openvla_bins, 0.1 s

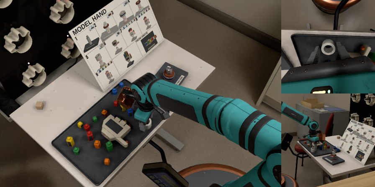R 22 112 1225, 1 58 81, -44 73 -52, 55. Camera 1089, -1 -58 -81

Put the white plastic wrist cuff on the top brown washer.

128 128 128 128 128 128 76
